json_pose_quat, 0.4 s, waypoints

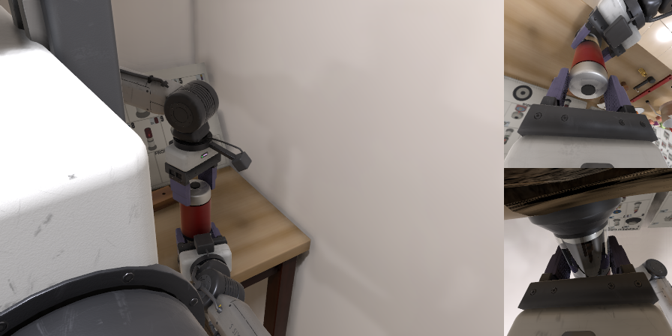R 370 307 76, 33 94 -8, -95 33 0, 59. L 369 307 198, 0 0 -100, -96 -27 0, 59. Base. Camera 29 -279 692, 53 65 -55, 79 -61 5
{"right": {"position": [0.370, 0.307, 0.076], "rotation": [0.553, -0.426, 0.598, 0.394], "gripper": 0.059}, "left": {"position": [0.369, 0.307, 0.198], "rotation": [0.000, 0.796, -0.606, 0.001], "gripper": 0.059}, "base": [0.000, 0.000, 0.000]}

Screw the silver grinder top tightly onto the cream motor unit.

{"right": {"position": [0.369, 0.307, 0.073], "rotation": [0.550, -0.428, 0.599, 0.394], "gripper": 0.050}, "left": {"position": [0.370, 0.307, 0.198], "rotation": [0.001, 0.457, -0.890, 0.001], "gripper": 0.049}}
